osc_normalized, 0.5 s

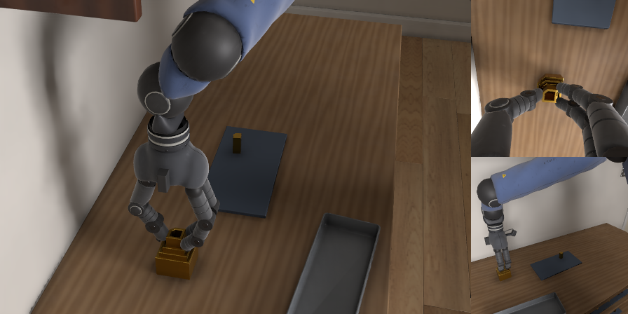R 783 0 77, -1 0 -100, -99 11 1, 22, tips 0 -23 177, 15 22 178, -15 22 178. Camera 635 784 833, 6 -79 -61, -100 -8 1

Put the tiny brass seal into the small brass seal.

[0.000, 0.000, 0.000, 0.000, 0.000, 0.000, 0.54, 0.000, -0.043, 0.003, 0.000, 0.036, 0.001, 0.000, 0.036, 0.001]
